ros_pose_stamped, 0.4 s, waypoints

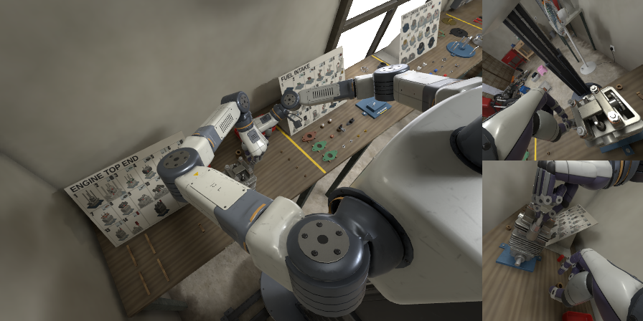R 542 -54 147, -1 24 -97, 27 94 23, 16, tips 23 25 125, 21 67 126, 7 44 74, -10 40 66, -21 39 60. L 448 44 219, 1 0 -100, 99 10 1, 0, tips 17 -37 124, 17 -55 125, 7 -45 63, -10 -43 56, -21 -42 51. Base. Camera 88 344 950, 44 -31 -84, -58 -82 0
right_pose: {position: {x: 0.5417, y: -0.0539, z: 0.1475}, orientation: {x: -0.134, y: -0.984, z: -0.118, w: 0.022}}
right_gripper: {position: 0.0159}
right_thumb: {thumb_x: 0.0232, thumb_y: 0.0248, thumb_z: 0.1250}
right_index: {index_x: 0.0205, index_y: 0.0674, index_z: 0.1259}
right_middle: {middle_x: 0.0066, middle_y: 0.0440, middle_z: 0.0743}
right_ring: {ring_x: -0.0100, ring_y: 0.0402, ring_z: 0.0657}
right_little: {little_x: -0.0209, little_y: 0.0387, little_z: 0.0597}
left_pose: {position: {x: 0.4481, y: 0.0435, z: 0.2189}, orientation: {x: 0.670, y: 0.742, z: 0.001, w: 0.004}}
left_gripper: {position: 0.0000}
left_thumb: {thumb_x: 0.0166, thumb_y: -0.0373, thumb_z: 0.1240}
left_index: {index_x: 0.0167, index_y: -0.0549, index_z: 0.1253}
left_middle: {middle_x: 0.0066, middle_y: -0.0451, middle_z: 0.0631}
left_ring: {ring_x: -0.0099, ring_y: -0.0426, ring_z: 0.0558}
left_little: {little_x: -0.0214, little_y: -0.0421, little_z: 0.0513}
base: {forward: 0.0000, left: 0.0000, turn_left: 0.000}

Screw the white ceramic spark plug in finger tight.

right_pose: {position: {x: 0.5413, y: -0.0540, z: 0.1474}, orientation: {x: -0.134, y: -0.984, z: -0.118, w: 0.022}}
right_gripper: {position: 0.0155}
right_thumb: {thumb_x: 0.0231, thumb_y: 0.0250, thumb_z: 0.1250}
right_middle: {middle_x: 0.0065, middle_y: 0.0440, middle_z: 0.0744}
right_ring: {ring_x: -0.0102, ring_y: 0.0399, ring_z: 0.0652}
right_little: {little_x: -0.0208, little_y: 0.0387, little_z: 0.0597}
left_pose: {position: {x: 0.4480, y: 0.0428, z: 0.2199}, orientation: {x: 0.891, y: 0.454, z: 0.001, w: 0.001}}
left_thumb: {thumb_x: 0.0159, thumb_y: -0.0457, thumb_z: 0.1213}
left_index: {index_x: 0.0178, index_y: -0.0472, index_z: 0.1226}
left_middle: {middle_x: 0.0066, middle_y: -0.0451, middle_z: 0.0630}
left_ring: {ring_x: -0.0100, ring_y: -0.0427, ring_z: 0.0557}
left_little: {little_x: -0.0213, little_y: -0.0421, little_z: 0.0513}
base: {forward: 0.0000, left: 0.0002, turn_left: 0.000}
